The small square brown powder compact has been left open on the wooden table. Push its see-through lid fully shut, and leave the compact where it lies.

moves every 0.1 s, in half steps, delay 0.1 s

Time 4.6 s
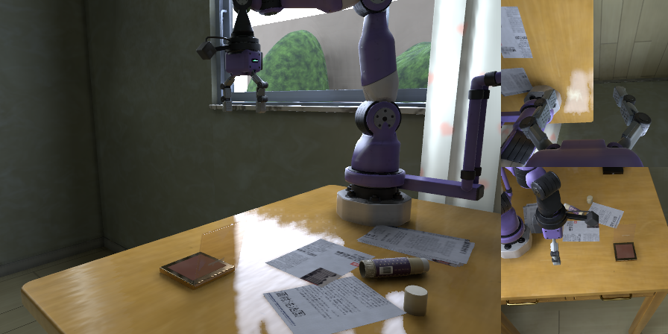C511 R495506440500600500427500569082

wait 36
R500506471500500500460
R501512441500500500460
R500518419500500500460
R500522405500500500460
R501524397498500499460
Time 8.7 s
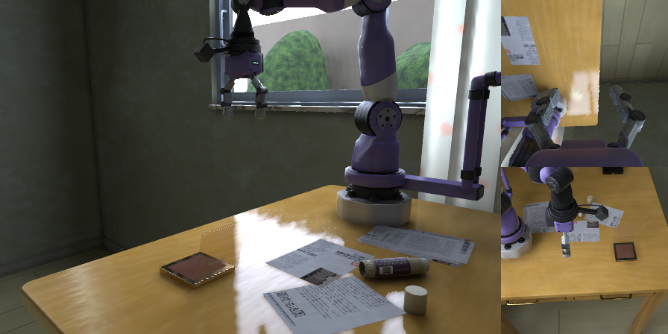C511 R495508429500600501427500569067

R500526394497500501460
R500528396497500501460
R500530396497498501460
R500532396497498501465
R500534396
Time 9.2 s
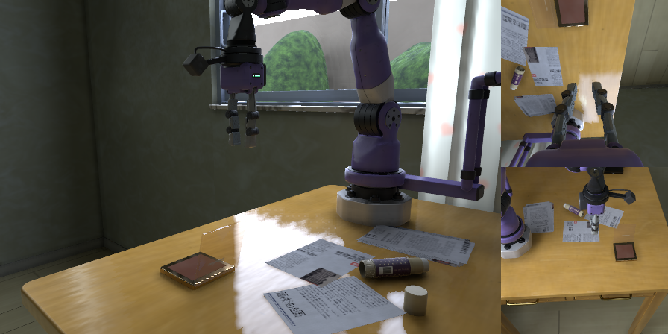C511 R495517398500600501427499568002

R501538399
R500542401
R501544403
R500542410
R501534428
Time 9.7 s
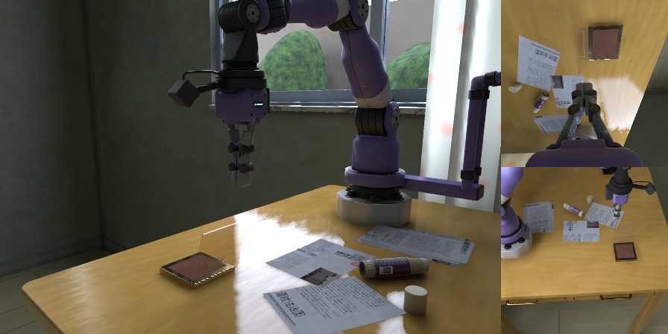C511 R495526374500600501427499568000

R499524449
R500514471
R500504491498500499500
hold
hold
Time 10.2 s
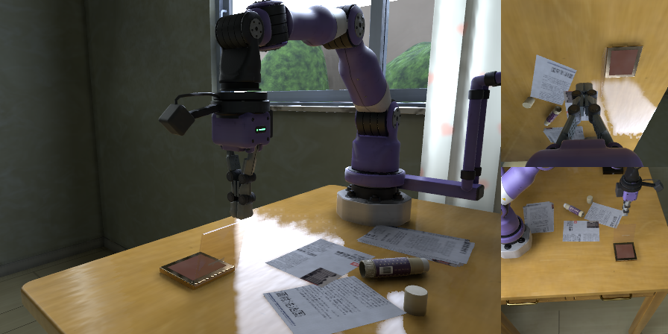C511 R495532362500600501427500568000

hold
hold
hold
hold
hold
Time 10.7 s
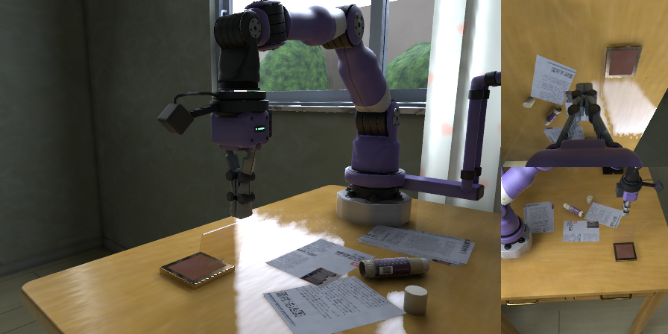C511 R495532362500600500427500568000

hold
hold
R497516501
R495532502
R490532508
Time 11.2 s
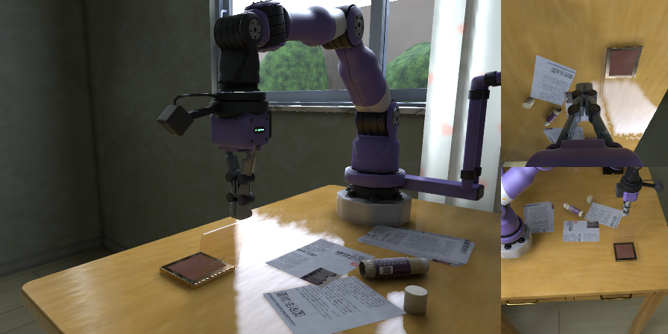C511 R495533362500600500427500568000

R485524513
R482514516
R481506518
R478504519
R475504521
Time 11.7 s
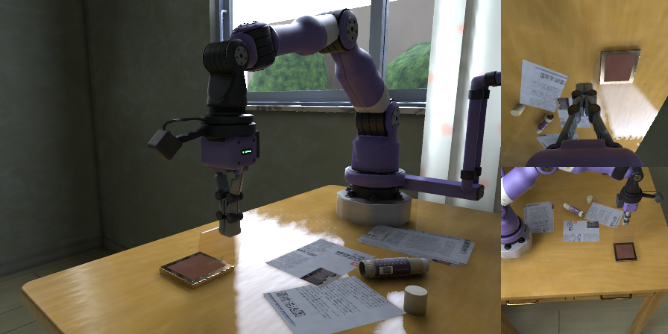C511 R490539366500600500427500568000

R473506525
R470510530
R470516532
R469522530
R469530528
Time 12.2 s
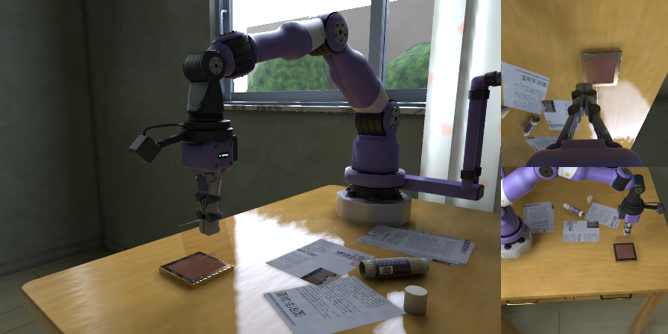C511 R483541373500600500427500568000

R471534524
R478534519
R483534512
R490530508
R492524507
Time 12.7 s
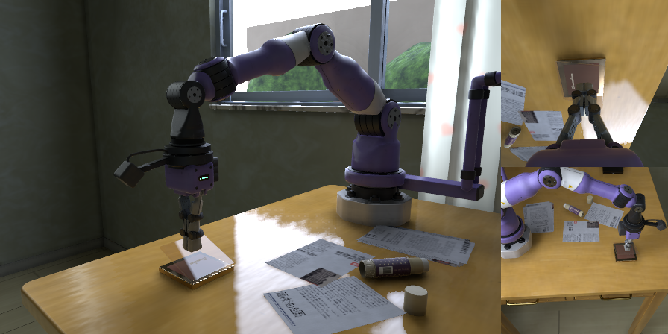C511 R476550379501600500427500568000

R496518505
R497514503
R497508501
hold
hold
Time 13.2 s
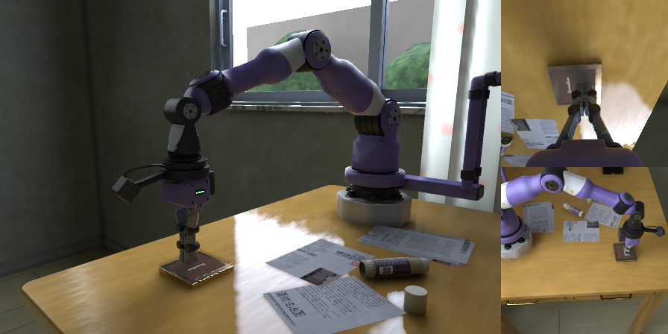C511 R475555380500600500427500568000

hold
R500484500
R503462499500500500540
R502434496500500500540
R502414496500500500540
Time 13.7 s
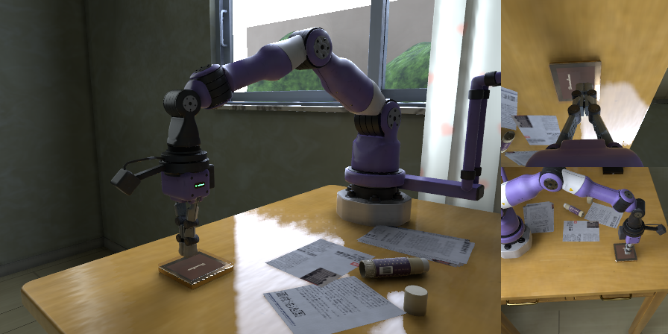C511 R475551380500600500427500568000

R502414496500500500540
R501426498500500500540
R500458500500500500540
R500486500501500498540
R500500500501500498540
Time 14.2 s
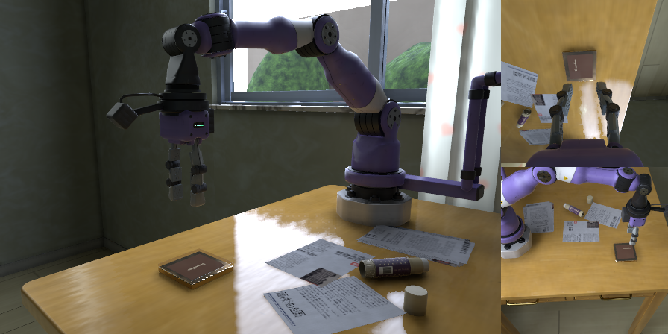C511 R475532380499600500427500568040

R500502500500500500540
R500500500500500500540
R500500500500500500532
R500500500
hold
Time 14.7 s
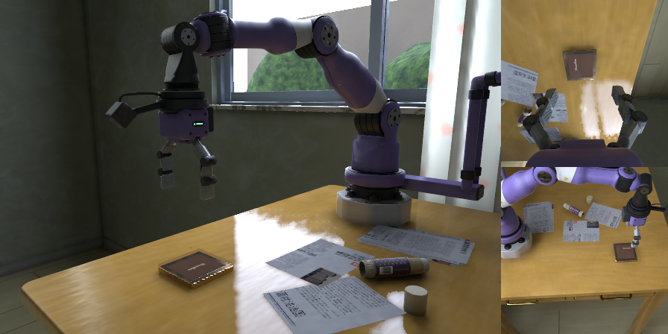C511 R475531379500600500427500568080

hold
hold
hold
hold
hold
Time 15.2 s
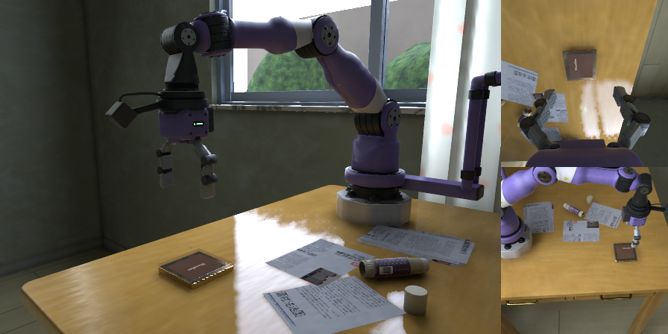C511 R475531379500600500427500568082

hold
hold
hold
hold
hold
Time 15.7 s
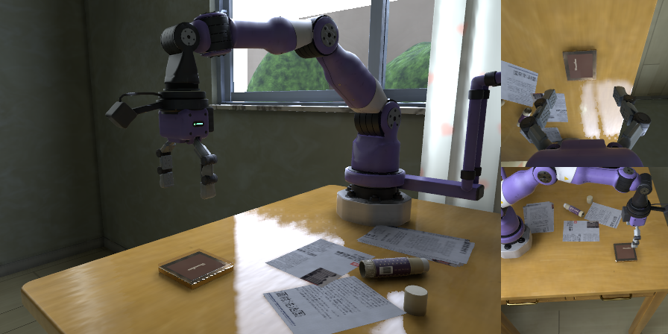C511 R475531379500600500427500568082

hold
hold
hold
hold
hold
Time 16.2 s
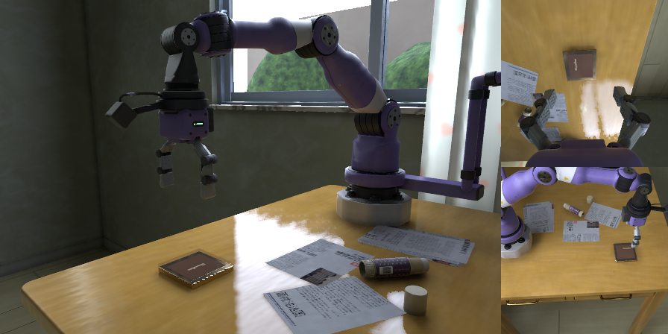C511 R475531379500600500427500568082

hold
hold
hold
hold
hold
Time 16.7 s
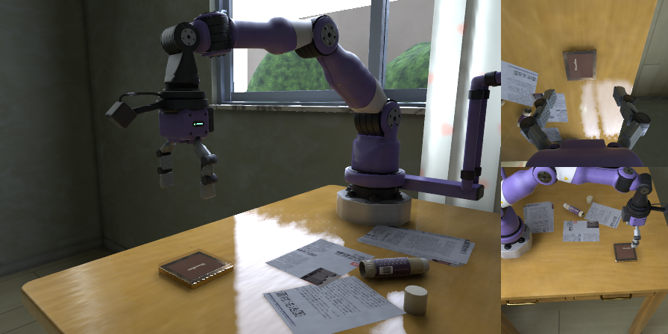C511 R475531379500600500427500568082

hold
hold
hold
hold
hold
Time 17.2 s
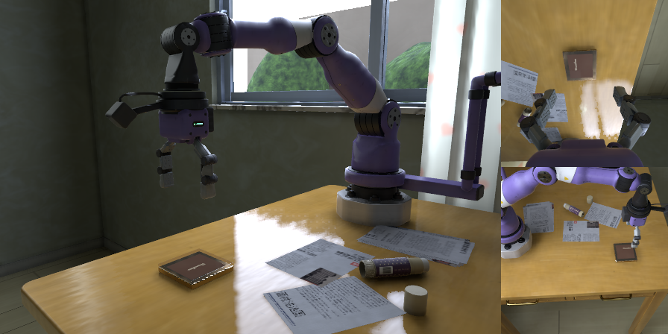C511 R475531379500600500427500568082

done
